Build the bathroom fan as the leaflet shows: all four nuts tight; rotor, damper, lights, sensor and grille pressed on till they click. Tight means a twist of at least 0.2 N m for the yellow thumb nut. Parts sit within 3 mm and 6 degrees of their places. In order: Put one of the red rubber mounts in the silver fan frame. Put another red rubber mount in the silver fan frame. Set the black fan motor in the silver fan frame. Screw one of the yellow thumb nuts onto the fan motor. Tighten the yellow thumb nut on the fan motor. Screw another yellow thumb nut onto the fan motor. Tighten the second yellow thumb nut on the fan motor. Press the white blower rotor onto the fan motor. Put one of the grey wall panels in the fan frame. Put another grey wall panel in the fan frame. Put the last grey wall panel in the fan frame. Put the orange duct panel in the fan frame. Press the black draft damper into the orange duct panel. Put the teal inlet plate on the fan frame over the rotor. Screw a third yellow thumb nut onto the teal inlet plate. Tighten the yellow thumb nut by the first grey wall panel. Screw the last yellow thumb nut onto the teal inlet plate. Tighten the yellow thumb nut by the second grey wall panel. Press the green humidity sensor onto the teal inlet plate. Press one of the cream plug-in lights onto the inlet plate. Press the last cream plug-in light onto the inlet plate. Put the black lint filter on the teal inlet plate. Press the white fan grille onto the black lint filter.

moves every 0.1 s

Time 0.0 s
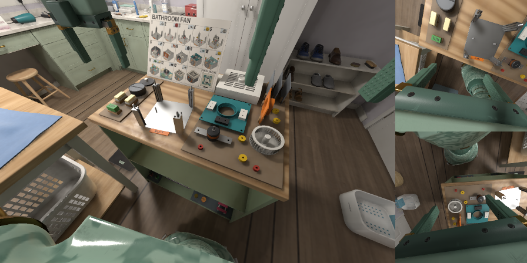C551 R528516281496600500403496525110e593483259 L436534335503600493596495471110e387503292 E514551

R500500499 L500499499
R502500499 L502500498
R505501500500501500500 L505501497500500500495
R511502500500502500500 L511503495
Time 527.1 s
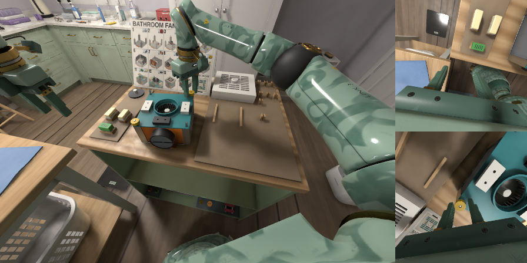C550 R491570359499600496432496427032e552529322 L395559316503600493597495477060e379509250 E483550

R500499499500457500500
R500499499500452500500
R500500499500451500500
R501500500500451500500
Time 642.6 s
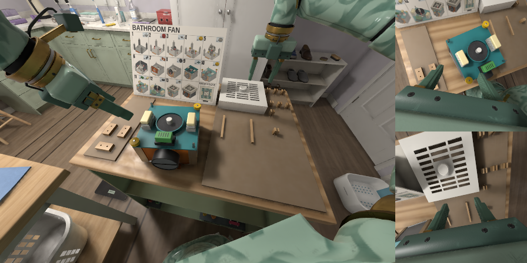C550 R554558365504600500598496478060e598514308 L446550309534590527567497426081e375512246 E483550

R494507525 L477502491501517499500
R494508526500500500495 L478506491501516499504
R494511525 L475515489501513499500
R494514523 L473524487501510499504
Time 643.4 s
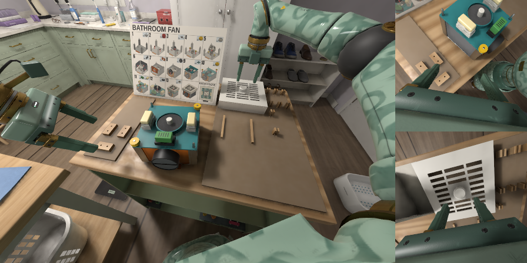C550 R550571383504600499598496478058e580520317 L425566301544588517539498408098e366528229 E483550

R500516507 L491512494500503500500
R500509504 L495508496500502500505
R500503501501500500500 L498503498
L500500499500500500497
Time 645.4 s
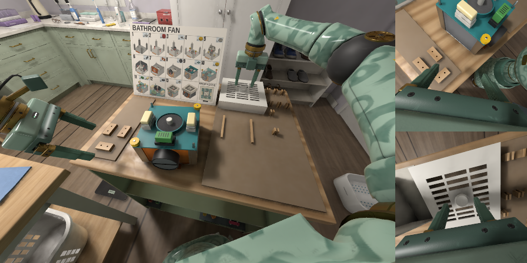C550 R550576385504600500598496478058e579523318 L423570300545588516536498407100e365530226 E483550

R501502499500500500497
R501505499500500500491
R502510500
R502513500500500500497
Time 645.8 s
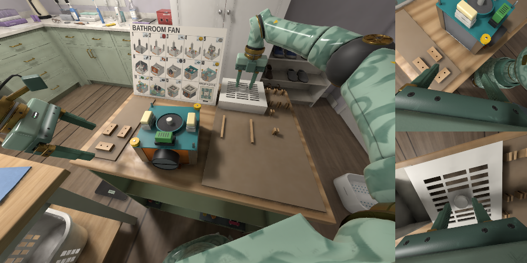C550 R550579385504600500598496478046e579524318 L423570300545588516536498407100e365530226 E483550

R502512500
R501508500
hold
R500501499
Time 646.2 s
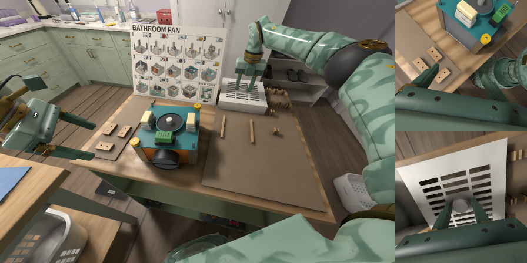C550 R550582386504600500598496478046e579526319 L423570300545588516537498407100e365530226 E483550

hold
hold
R500499500
hold
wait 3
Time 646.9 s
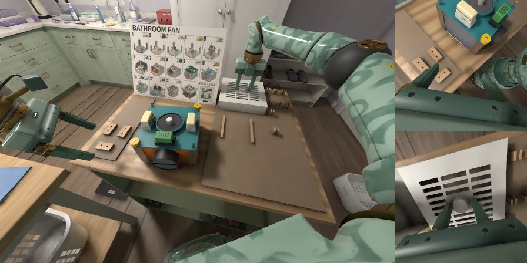C550 R550582386504600500598496478046e579526319 L423570300545588516537498407100e365530226 E483550

R500499499500500500460
R500500499500500500460
R500500499500500500465
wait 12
R501497500
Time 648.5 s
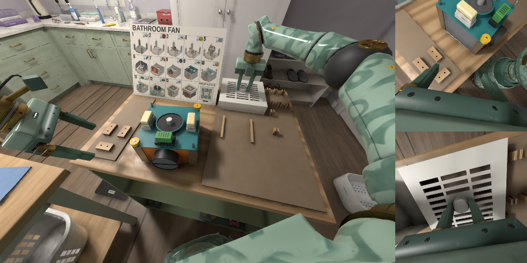C550 R550582385504600500598496479035e579526319 L423570300545588516537498407100e365530226 E483550

R501492500
R501484499
R501477497
R501470494
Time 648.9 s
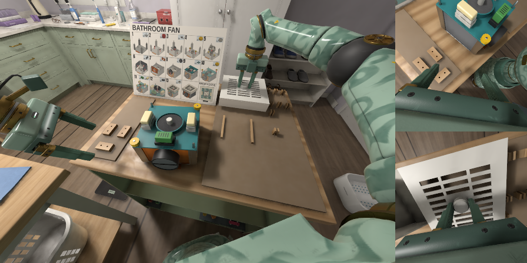C550 R551577385504600500598496478035e579523318 L423570300545588516536498407100e365530226 E483550

R502468491
R503468485
R503469480
R502472475
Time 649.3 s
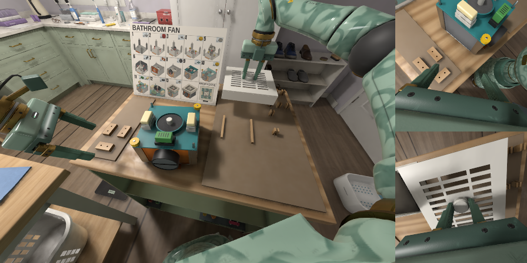C550 R551566381504600500598496478035e585517315 L423570300545588516536498407100e365530226 E483550

R500477473
R497481470500499500500
R494484469499498500500
R491485467499497500500
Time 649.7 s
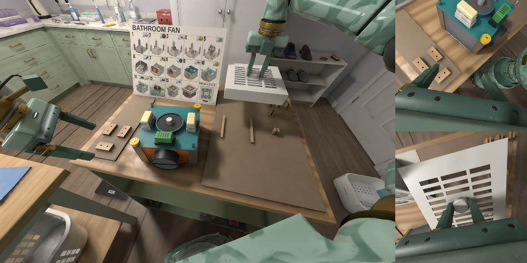C550 R550556368504600501598496480035e593513310 L423570300545588516536498407100e365530226 E483550

R490486467
R491486468500498500500
R491487469500498501500
R489488469499498501500
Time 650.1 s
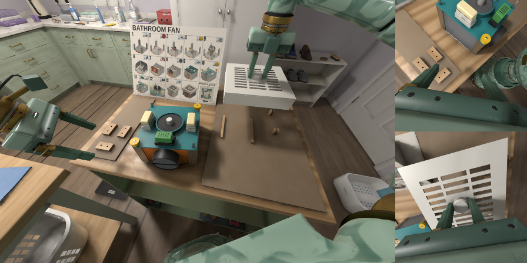C550 R547551355504600501598496483035e599511306 L423570300545588516536498407100e365530226 E483550

R486489470499498500500
R482491473499498500500
R477492476500498500500
R473494480500498500500
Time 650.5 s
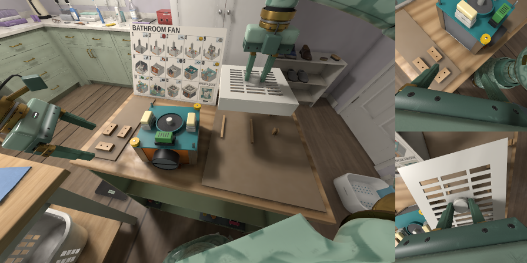C550 R539547344504600501599496485035e599509305 L423570300545588516536498407100e365530226 E483550

R470495483
R469497486499499500500
R469498487500498501500
R468498488500498501500
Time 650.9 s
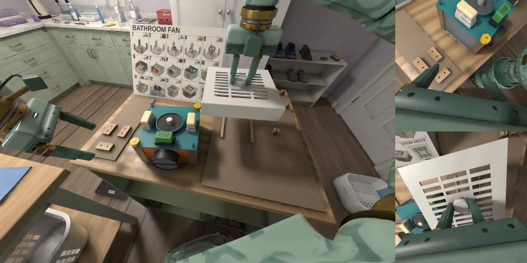C550 R527546337504600501599496487035e592508309 L423570300545588516537498407100e365530226 E483550

R467498489
R467499489500499500500
R468500489
R468500488500499500500
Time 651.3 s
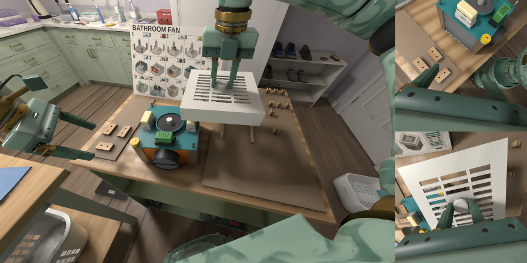C550 R513546333504600501599496489035e581507314 L423570300545588516537498407100e365530226 E483550

R468499488
R467498488500498501500
R468497488
R468498488
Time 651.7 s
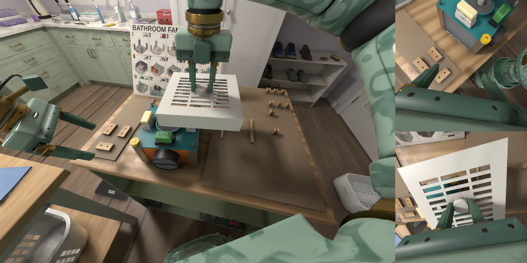C550 R499546328504600501599496491035e569506316 L423570300545588516537498407100e365530226 E483550

R468498489500499500500
R467498489
R467499489500499500500
R468502488
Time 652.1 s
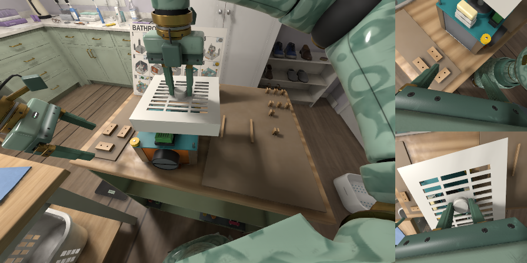C550 R486546324504600500600496492035e556505317 L423570300545588516537498407100e365530226 E483550

R470505489501499501500
R479511492
R488516495500499500500
R496515498
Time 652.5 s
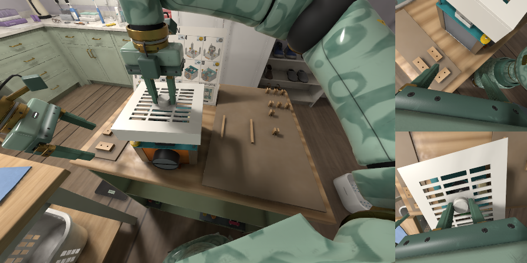C550 R475551320504600501600496493035e547508317 L423570300545588516536498407100e365530227 E483550

R499509499
R501504499
hold
hold
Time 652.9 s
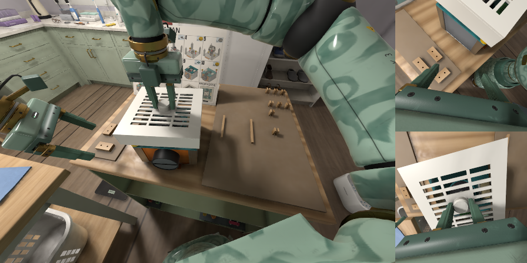C550 R475554320504600501600496493035e547510318 L423570300545588516537498407100e365530226 E483550

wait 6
R502499500
R503501501500500501500
R503502501
R502503501
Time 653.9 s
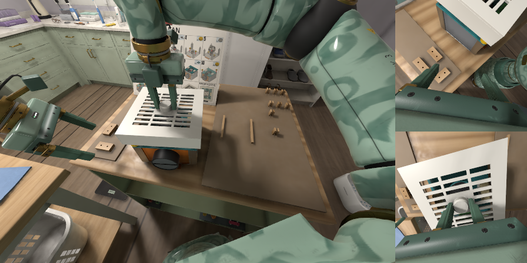C550 R476554321503600501600497493035e548510318 L423570300545588516536498407100e365530226 E483550

hold
hold
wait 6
R500500499
hold
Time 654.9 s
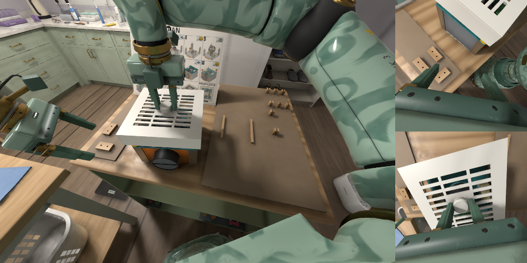C550 R476555321504600500600497493035e548511319 L423570300545588516537498407100e365530226 E483550

R501501500
R501502500
R501503500
R501502500
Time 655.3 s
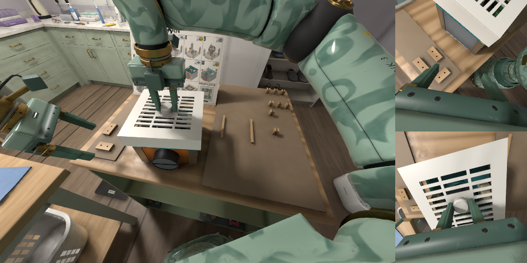C550 R476557321503600500600497493035e548512319 L423570300545588516537498407100e365530226 E483550

R501501500
hold
hold
hold
R501500500
